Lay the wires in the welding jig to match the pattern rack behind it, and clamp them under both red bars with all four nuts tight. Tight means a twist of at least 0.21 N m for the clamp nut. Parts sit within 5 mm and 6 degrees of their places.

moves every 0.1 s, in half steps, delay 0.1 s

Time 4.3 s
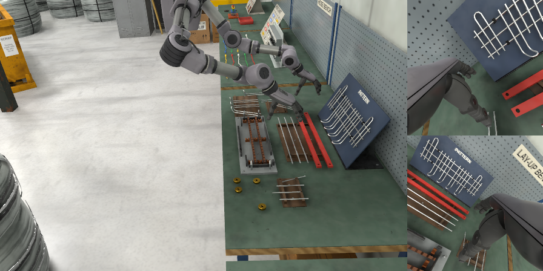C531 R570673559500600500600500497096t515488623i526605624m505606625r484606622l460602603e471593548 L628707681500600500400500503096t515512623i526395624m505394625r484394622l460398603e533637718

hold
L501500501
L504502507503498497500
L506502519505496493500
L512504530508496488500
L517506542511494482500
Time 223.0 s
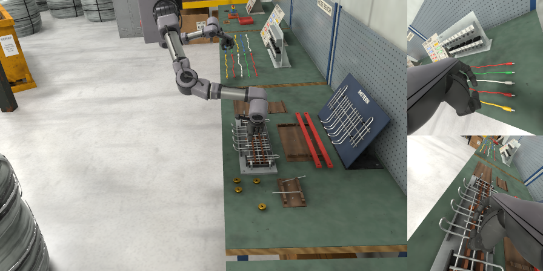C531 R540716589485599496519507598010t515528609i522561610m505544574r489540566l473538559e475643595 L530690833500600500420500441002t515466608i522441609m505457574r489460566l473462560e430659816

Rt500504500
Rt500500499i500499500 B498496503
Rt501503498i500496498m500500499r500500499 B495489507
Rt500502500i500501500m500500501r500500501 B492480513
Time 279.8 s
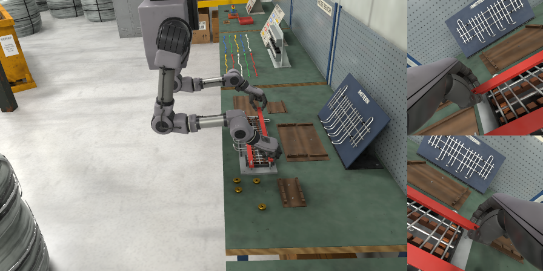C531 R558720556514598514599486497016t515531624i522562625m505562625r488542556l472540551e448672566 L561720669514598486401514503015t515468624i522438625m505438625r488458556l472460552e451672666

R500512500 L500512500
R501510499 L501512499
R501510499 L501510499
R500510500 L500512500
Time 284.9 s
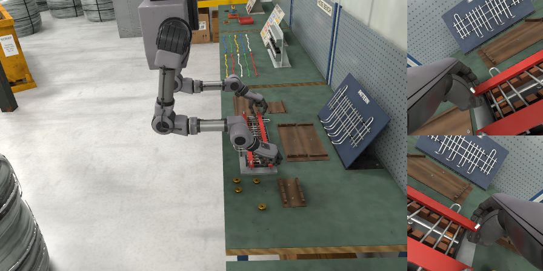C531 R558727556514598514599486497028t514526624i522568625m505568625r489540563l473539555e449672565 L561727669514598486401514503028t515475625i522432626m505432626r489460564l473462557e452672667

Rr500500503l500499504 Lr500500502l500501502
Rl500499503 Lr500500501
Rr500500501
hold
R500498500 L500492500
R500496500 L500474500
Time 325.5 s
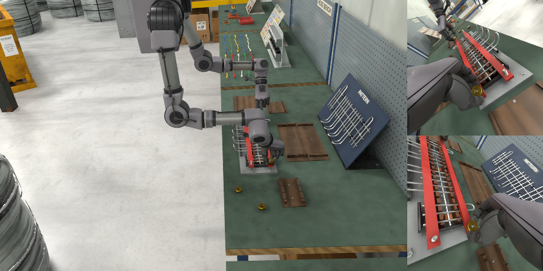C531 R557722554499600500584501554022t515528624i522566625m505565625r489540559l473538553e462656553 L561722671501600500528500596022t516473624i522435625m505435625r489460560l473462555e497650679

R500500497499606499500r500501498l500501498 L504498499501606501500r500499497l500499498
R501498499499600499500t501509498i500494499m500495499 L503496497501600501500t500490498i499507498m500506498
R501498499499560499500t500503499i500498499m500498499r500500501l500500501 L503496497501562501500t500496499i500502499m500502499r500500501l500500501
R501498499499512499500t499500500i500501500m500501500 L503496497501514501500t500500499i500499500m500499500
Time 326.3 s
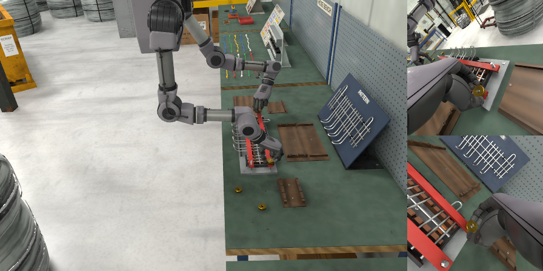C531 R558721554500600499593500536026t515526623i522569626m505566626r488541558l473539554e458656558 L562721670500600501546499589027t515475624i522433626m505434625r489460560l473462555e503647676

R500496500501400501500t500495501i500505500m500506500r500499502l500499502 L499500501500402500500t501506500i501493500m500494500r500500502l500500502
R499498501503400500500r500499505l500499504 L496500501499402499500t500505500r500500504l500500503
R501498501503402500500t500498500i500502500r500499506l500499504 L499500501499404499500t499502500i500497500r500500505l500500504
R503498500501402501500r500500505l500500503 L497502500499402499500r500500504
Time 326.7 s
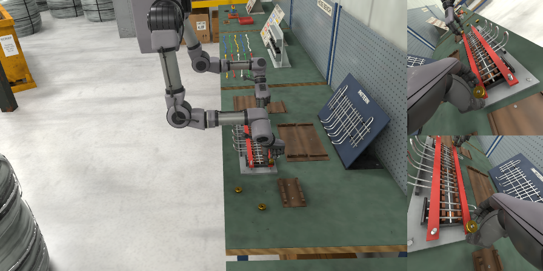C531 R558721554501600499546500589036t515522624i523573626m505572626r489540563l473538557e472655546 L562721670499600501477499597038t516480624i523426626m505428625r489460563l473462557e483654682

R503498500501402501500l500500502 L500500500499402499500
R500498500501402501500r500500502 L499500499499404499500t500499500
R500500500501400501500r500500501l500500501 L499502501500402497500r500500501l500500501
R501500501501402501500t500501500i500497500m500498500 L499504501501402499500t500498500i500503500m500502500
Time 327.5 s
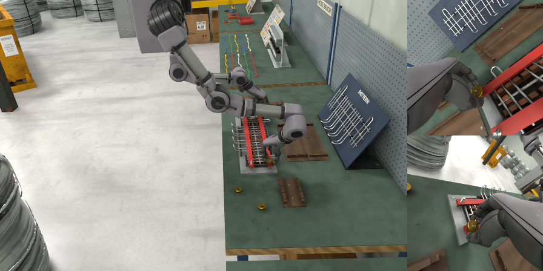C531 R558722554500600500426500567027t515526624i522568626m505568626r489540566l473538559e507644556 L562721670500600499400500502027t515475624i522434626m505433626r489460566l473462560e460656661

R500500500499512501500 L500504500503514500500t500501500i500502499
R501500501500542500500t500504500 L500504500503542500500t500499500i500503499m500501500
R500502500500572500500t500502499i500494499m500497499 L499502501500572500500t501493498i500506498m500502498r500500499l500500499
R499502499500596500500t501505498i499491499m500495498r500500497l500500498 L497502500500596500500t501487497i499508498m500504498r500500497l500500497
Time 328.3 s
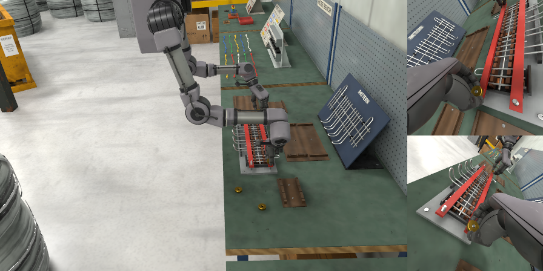C531 R558722554499600499521501598023t515528624i522567626m505566625r489540562l473538556e481653546 L561722670500600501451499587022t515473624i522436626m505436625r489460562l473462557e475655681

R500500497502608496500r500500497l500500498 L503498503499610501500r500500497l500500498
R501500499500608497500r500501497l500500498 L504498502499608501500r500499497l500500498
R500500500500608497500i499491497l500501498 L504498502499608501500
R501500499499606499500 L503498500500608500500r500499497l500499498
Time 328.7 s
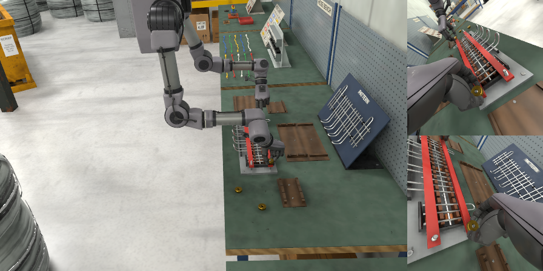C531 R557722554499600501584501554023t515529624i522567626m505566625r488541559l473538554e462656553 L561722671500600500527500596022t515473624i522436626m505436625r488459558l473462554e497650679

R501500499499604499500r500501498l500501498 L504498499501606501500
R501500499497598497500 L504498499501598501500
R503498500497562497500 L504498499501564501500r500499499l500499498
R503498500499524499500r500501499l500501499
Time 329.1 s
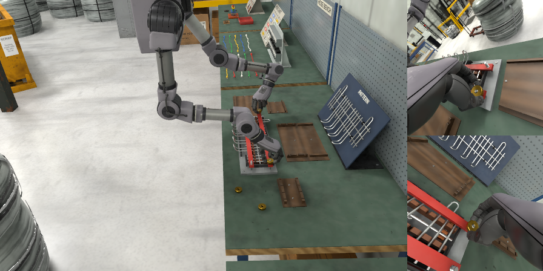C531 R557722555500600501600500492023t515528624i522566625m505565625r488542557l473539552e456656569 L561722671500600499580500559022t515473624i522436626m505436625r488458556l473461552e513642670

hold
L503498497
hold
Rt501510497i499493499m500497499 Lt500489497i499508498m500505498r500499500
R503498497500496500500t500504499i500498499m500499499 L503498497500498500500t500496499i500503499m500502499r500499500
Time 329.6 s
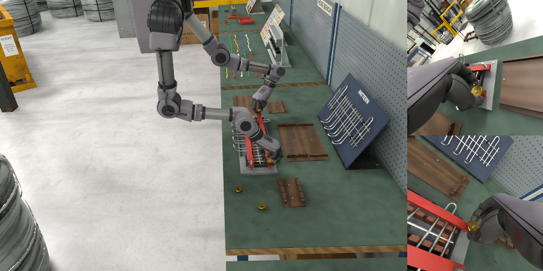C531 R557722555500600500599500489023t515528624i522566625m505565625r488543556l472540551e456655570 L561722671500600500581500558022t515473624i522436626m505436625r488457556l472460551e513642670

R501498499500490500500t500499500i500501500m500501500 L503496497500492500500t500501500i500499500m500499500r500501500
R500496497499460501500 L503494500500460500500r500501500
R500494497499426501500i500501500m500501500 L503494500499426499500i500499500m500499500
R501494499500408500500t500499500i500501500m500501500 L500496500499408499500t500501500m500499500
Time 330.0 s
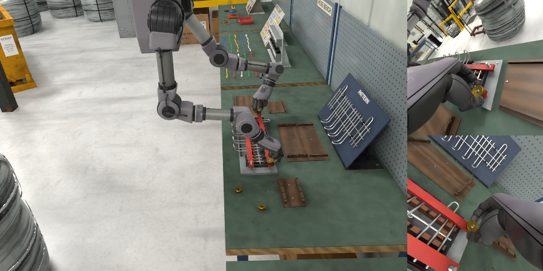C531 R557721554500600499598500518026t515526624i522568625m505567625r488543556l472540551e457656563 L562721670500600500562500578026t515475624i522433626m505434625r488458556l472460551e507645674

R500496500503402500500t500498500i500502500m500503500 L499496501500402500500t500503500i500499500m500497500
R500498500503400500500t500494500i500505500m500505500r500499502l500499502 L499498501500402500500t500506500i501494499m500494500r500501502l500501502
R500498500503400500500t500495500r500499505l500499504 L499500501499402499500t500505500i501492499m500494500r500501505l500501504
R501498501501400501500t500497500i500502500r500499505l501498505 L499500501499402499500t500502500i501495499r500502507l500501505
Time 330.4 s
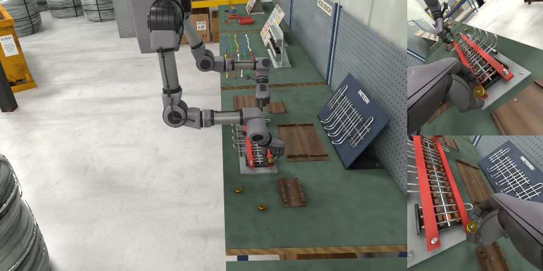C531 R558721554501600499562500578035t515522624i523573626m505571625r488542558l473539553e467655547 L562721670500600501496499600036t515479624i523428625m505429625r488459558l473461553e488652682

R500498500501404501500r500499506l500499505 L497500500499404499500t500499500i500499500l500501505
R501498499501404501500m500501500r500499505l500499504 L499502501499402499500r500501505l500501504
R500500500501402501500r500499504 L497502500499402499500l500501503
R501500501501400501500 L497502500499402499500
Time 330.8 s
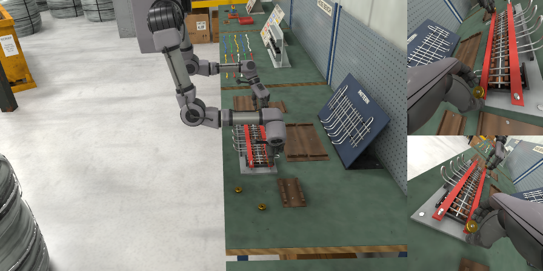C531 R558721554501600499496501600036t515521624i523572625m505572625r489540565l473538559e487652546 L561721670499600500431499572036t515479624i523427625m505428625r489460565l473462558e469656679

R500500503500404503500t500502500i500498500m500499500r500500501l500500501 L500502500501404499500t500499500i500501500m500501500r500500501l500500501
R500502503500404503500t500505500i499495500m500496500 L500504500501404499500t500495500i500504500m500505500
R500504503500406503500t500505500i499495500 L499506499501406499500i500505500
R500502503500436503500t500505500i499494500m500496500 L499506499501438499500t500496500i500505500m500505500
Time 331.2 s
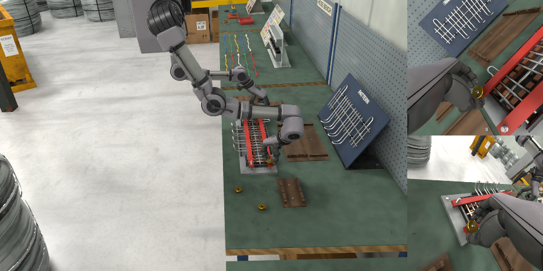C531 R558722554501600500433500574030t515525624i522569626m505569625r489540566l473538559e505645555 L561722671499600499401499511029t515475624i522430625m505431625r489460566l473462559e460656664

R500502503500472503500t500504500i500499500m500496500 L500504497503474497500t500496500i500505500m500505500
R500502500499510501500t500504500m500496500 L500502500503510500500t500501500i500505500m500505500
R500500500500540500500t500499500m500495500 L500502500501540501500i500505500m500501500
R499502501500570500500t500502499i500495499m500499499 L499502501500570500500t500496499i500501499m500502499
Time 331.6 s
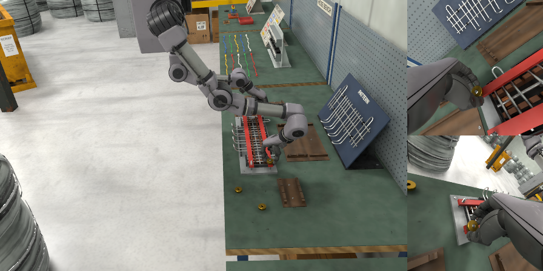C531 R558722554500600500434500575026t515528625i522569626m505567626r489540566l473538560e505645555 L562722670500600500401500512026t516476625i522435626m505435626r489460566l473462559e460656664

R499502499500594500500t501507498i499492498m500497498r500500499l500500498 L497502500500594500500t500489498i500503499m500503499r500499498l500500499
R497500497500604500500t502514496i499491498m500495498r500500497 L499500501500606500500t501485497i500506498m500506498r500500497l500500497
R499500499501606499500t502515496m500494498l500500497 L500498500499606501500i499508498m500507497
R500500500501606499500r500500497 L501498501499606501500t501487497i499509498m500508497r500500497
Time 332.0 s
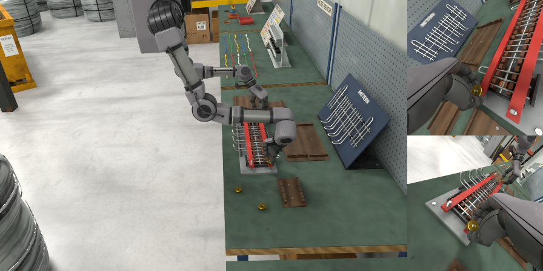C531 R558722554500600499499501600023t515529624i522567625m505566625r489540563l473538557e487652546 L561722670500600501433499575022t516472624i522435625m505435625r489460563l473462557e470656679

R500500500501610499500t502513497i499492498r500500497l500500498 L501498501497610500500r500500497l500500498
R500500500501610499500l500500498 L501498501499610501500t500486496i499508498l500500498
R500500500500608497500r500500497l500500498 L503498500499608501500r500500497l500500498
R500500500500606497500 L503498500499608501500l500499498
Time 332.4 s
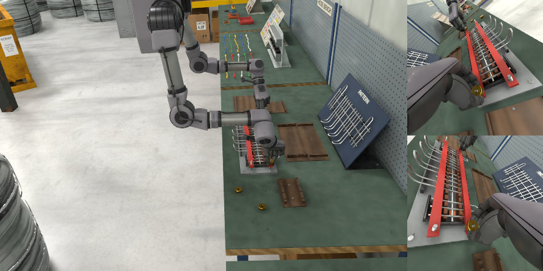C531 R557722554499600500571501571023t515529624i522567625m505565625r489540560l473538555e466656549 L561722671501600501507499600022t516473624i522435625m505436625r489460560l473462555e491652681

R500500500500606497500r500501497l500501498 L503498500500606503500
R500500500499606499500 L501498499501606501500r500499498l500499498
R500498500497598500500t501511497i499493498m500496498l500500498 L503498497501600501500t500488497i499507498m500506498
R501498501499564499500t500505499i500497500m500498500r500499500l500499500 L503496497501566501500t500495499i500503499m500503499r500500499
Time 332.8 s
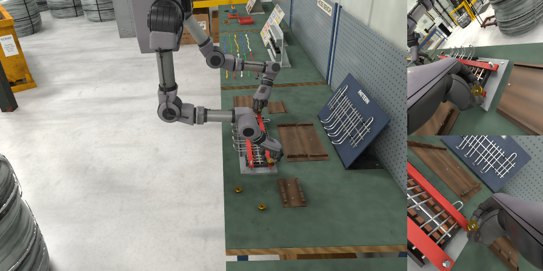C531 R557722554499600501600501502023t515529624i522567625m505565625r488541557l473538553e456656566 L561722671501600500574500568022t516472624i522435625m505436625r488459557l473461552e511643672

R503498500497520497500t500499500i500501500m500501500r500499501l500499501 L503496497501522501500t501500500i500499500m500499500r500501501l500500501
R501496499497470500500 L501494499500472500500t500501500
R501494499499428501500t501500500i500501500r500500501l500500501 L501492499500430500500i500499500m500499500
R501494499500408500500t500500499i500501500m500501500 L499496499500408500500t499501500m500499500
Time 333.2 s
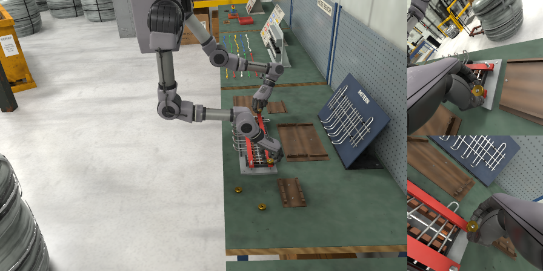C531 R557722554500600500599500516026t515526624i522568626m505567625r489540558l473538554e457656563 L562721670500600500564500577026t516474624i522433626m505434625r489460558l473461553e507645674

R501496499500402500500t500499500i500503500m500503500 L500498500500402500500t500502500i500499500m500498500
R500498500500400500500t500495500i500505500m500505500r500500502l500500501 L497498503499400501500t500505500i501494500m500494500r500500502l500501501
R500498500503400500500t500494500i500504500r500500504l500500503 L499498501497402500500m500494500r500500505l500501504
R500498500504402502500t500496500i500502500r500499505l500500504 L499500501499402499500t500502500r500500505l500501505
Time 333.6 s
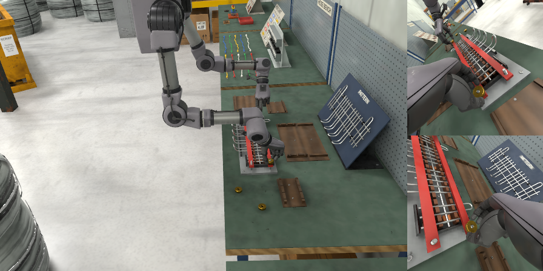C531 R558721554500600499564500576034t515523624i523573626m505571625r489540560l473538555e467656548 L562721671499600501498499600035t516479625i523428626m505429625r489460560l473462555e489652682

R501498499501400501500m500501500r500500505l500500504 L499502499499400499500i500499500r500500505
R500500500501400501500 L497502500499400499500l500500502
R500500500501402501500r500500502 L499500501499402499500r500500502l500500501
R500500500501402501500l500500501 L499500499501402499500l500500501
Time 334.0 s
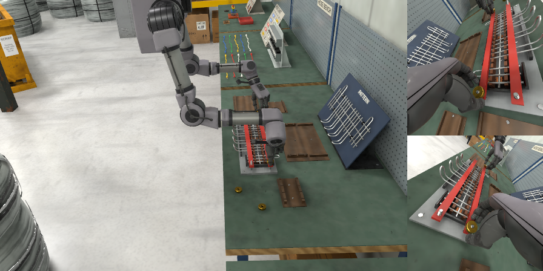C531 R558721554501600500499500600037t515521624i523573626m505572625r489540565l473538559e486652546 L561721671499600500433500574036t516479625i523427626m505428625r489460565l473462559e470656679

R500500500500402503500t500501500i500498499r500500501 L499502499501402499500t499498500i500502500m500501500r500500501
R501502501500400503500t500505500i499494499m500496500 L499504499501402499500t499495500i500505500m500505500
R500504503500402503500 L499506501501406499500t500495500i499506500
R500502503500430503500t500504500i500496500m500496500 L500506500501432499500t500495500i499506500m500505500
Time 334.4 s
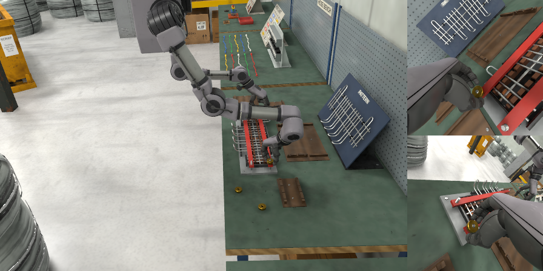C531 R558722554501600501434500575030t515524624i522569625m505569625r489540566l473538560e505645554 L561722671499600499401499513028t515475625i522431626m505431625r489460566l473462559e460656664

R499500501499468501500t500504500i500501500m500496500 L500504497503468497500t500495500i499506500m500505500
R500500500499506501500t500504500m500496500 L499502499501506499500t500500499i499506500m500505500
R500500500500536500500t500504500i500502500m500501500 L499502499500538500500t500498500i500502500m500501500
R500502500500566500500t500501500i500499500m500499500 L499502501500568500500t501493498i500504498m500503498r500500499
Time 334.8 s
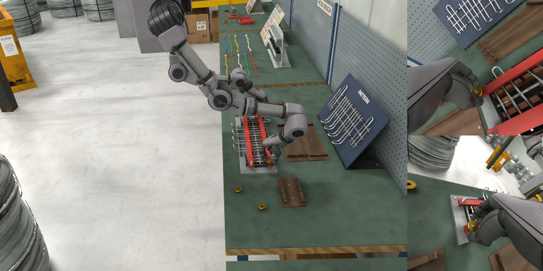C531 R558722554500600500433500574026t515528624i523570625m505567625r489540566l473538560e506645555 L562722670500600500401500512025t515475625i522435626m505435626r489460566l473462559e460656663

R496502498500592500500t501506498i500496499m500496498r500500498l500500498 L499502501500592500500t501486497i500506498m500504498r500500497l500500498
R494502500500604500500t501511497i499493499m500492498r500500497 L499500501500604500500t501483495i499509497m500506497
R497500500501606499500t501512497i499493499m500493498l500500497 L501498501500606500500t500485496m500506498r500500497l500500497
R500500500503606500500t502512497r500500497 L501498501499606501500r500500497
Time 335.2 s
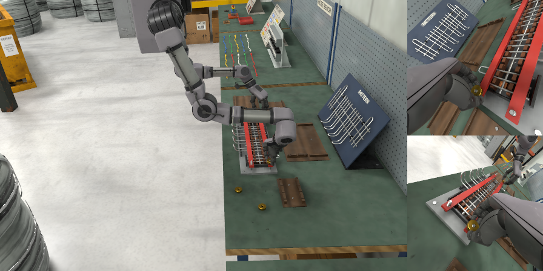C531 R558722554500600499498501600023t515529624i522568625m505566625r489540564l473538557e487652547 L561723670500600501433499574022t516472624i522435626m505435625r489460563l473462557e470656679

R500500500501606499500t502513497i500494499m500494498r500500497l500500498 L503498500499608501500l500500498
R500500500501604499500l500500498 L503498500499606501500r500500497l500500498
R499500501500608497500r500500497l500500498 L503498500499608501500
R500500500500606497500 L503498500499606501500r500499497l500499498
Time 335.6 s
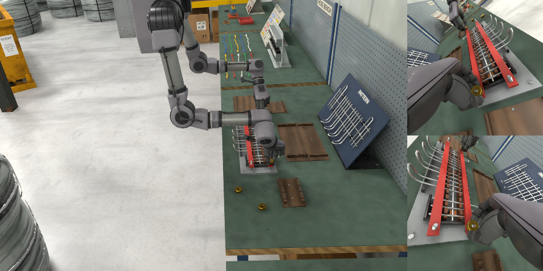C531 R557722554499600500569501572023t515529624i522568625m505566625r489540560l473538555e466656549 L561723671500600501504499600022t515472624i522435625m505435625r489460560l473462555e490652681

R500500500500608497500t501513496r500501497l500501498 L504498499499608501500
R501500501499606499500 L504498499501606501500r500499498l500499498
R501500501499600499500 L503498497501602501500
R501500501497572497500i500493498r500501498l500501498 L503496497501574501500r500499499l500499498
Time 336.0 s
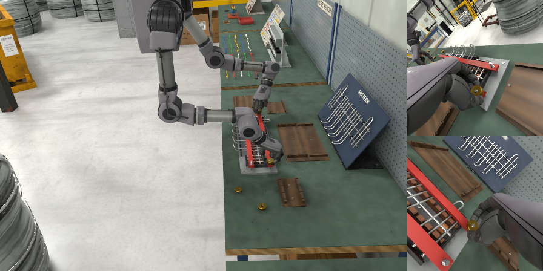C531 R557722554499600501600501504023t515529624i522568625m505565625r488541558l473539553e456656565 L561723671501600500572499569022t515472624i522435625m505435625r488459557l473461553e510644672

R503498500497532497500 L503496497500534503500
L502498496
Rt502511497i500496499m500496498r500501499l500501499 L502498496500502500500r500499499l500499499
hold
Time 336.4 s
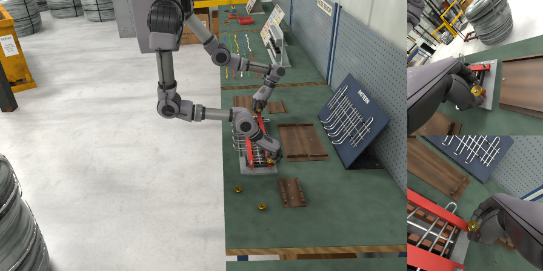C531 R557722554501600500600499490023t514529624i522567625m505565625r488542556l472539551e456656569 L561722671500600500582500558022t515472624i522435625m505435625r488458556l472460551e513641670

hold
R503498500500498500500t502509498m500496499 L503498497500498500500t499487497i499508498m500505498
R501498499500490500500t501504499i500498500m500498500 L503496497500488500500t500494499i500504499m500502499
R501496499499458501500t500499500i500501500m500501500 L503494497500456500500t500501500i500499500m500499500
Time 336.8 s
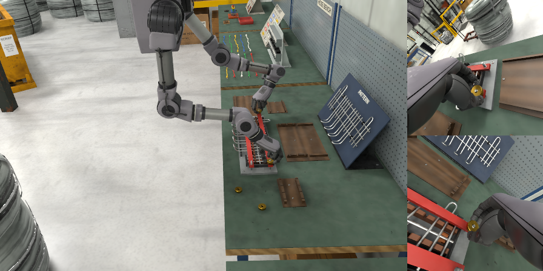C531 R557722554500600500600500493024t515528624i522568625m505565625r488543555l472540551e456656569 L561722671500600500580500560023t515473624i522435626m505435625r488457556l472460551e513642670

R501494499499424501500 L503492497500422500500
R501492499500404500500t499499500i500501500 L501494499500406500500m500499500
R500494500503402500500m500501500 L499496501500404500500t500501500i500500499m500499500
R500498500503400500500t500499500i500502500m500502500 L499498501499402499500t501501500i500498500m500498500
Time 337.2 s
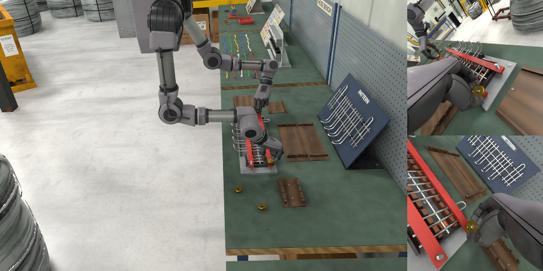C531 R558721554500600499585500553027t514526624i522569625m505567625r488543555l472540551e461656554 L562721670499600501530499595026t515475624i522433626m505434625r488457556l472460551e498649679

R500500500501402501500t500496500i500504500m500504500 L499500501499402499500t501505500i501494500m500494500r500501502l500501501
R501500499501402501500t500495500i500503500m500504500 L499502501499402499500t500505500r500501505l500501504
R500500500501404501500i500501500m500503500r500499503l500499503 L499502501499402499500t500503500r500501505l500501505
R499500499501402501500m500502500r500497506l500499504 L499502501499402499500i500499500r500501506l500501505
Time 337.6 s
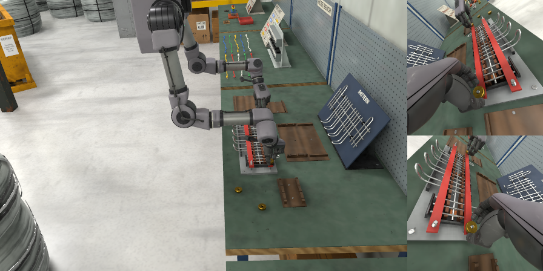C531 R558721554501600499530500595035t514522624i523572625m505571625r488543556l472540551e477654545 L562721670499600500460499591037t515479625i523427626m505428625r488459560l473461554e478655682

R500500500503402503500r500497507l500499504 L499500501500402497500r500501505l500501504
R500500500500402503500r500498506l500499505 L500502500501404499500i500501500r500501504l500501504
R500500500500404503500t501502500i500499500m500499500r500500505l500498505 L499504499501404499500t500497500i500503500m500502500r500501503l500501503
R500504503500402503500t501505500i500496500m500496500 L497506500501402499500t500494500i499506500m500505500
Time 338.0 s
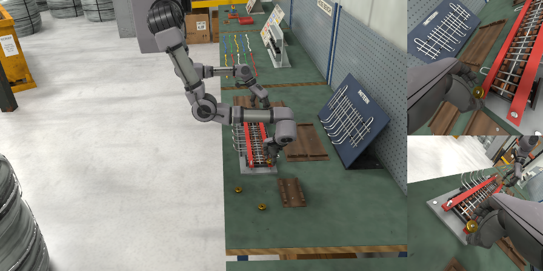C531 R558721554501600501460500591035t514522624i523572625m505572625r489540564l473538558e497649550 L562721671499600499409499542036t515479625i523428626m505428625r489460565l473462559e463656672

R499504501499410501500 L499506499501410499500r500500501
R498504504499440501500t500504500i500496500m500496500r500500501 L500504500501442499500t500495500i499506500m500505500
Rt500504500i500501500m500496500 L500502500t500498500i499506500m500505500
R499502499497514503500i500501500m500496500 L500504500504514499500t500501500i499506500m500505500
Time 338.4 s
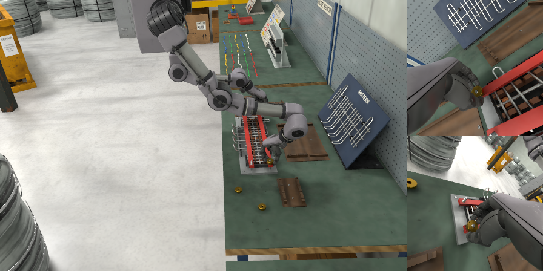C531 R558722554501600501424500565027t515527624i522568625m505567625r489540566l473537559e508644557 L562722670500600499400500500025t515474625i522434626m505434625r489460566l473462560e460656661

R499502499499542501500t500499500i500499500m500501500 L499504501503542500500t500498499i500502499m500500499
R497502500499572501500t500504499i500496500m500498499r500500499 L499502501501572501500t500491498i500503499m500501499r500500499l500500499
R497502500500596500500t501510498i499493499m500495498r500500497l500500498 L497502500500596500500t500485496i500506497m500503498r500500497l500500497
R497500500501606499500t501514496i499492498m500493498 L499500501500606500500t500484496i499509497m500506498
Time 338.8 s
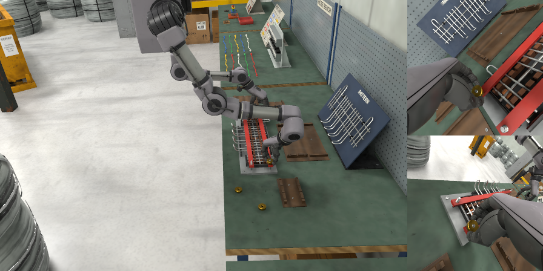C531 R558722554500600499463501593024t515528624i522568626m505566625r489540565l473537559e497649550 L561723670500600501411499546023t516473624i522435626m505435625r489460565l473462559e463656672

R497500500501608499500r500500497l500500497 L501498501499608501500r500500497
R497500500503608500500t502513496i499491498m500493498r500500497 L501498501499610501500r500500497l500500498
R499500499503608500500l500500498 L503498503497608500500l500500498
R500500500501606499500t503513497i499492498m500494498r500500497l500500498 L504498502499606501500r500500497l500500498
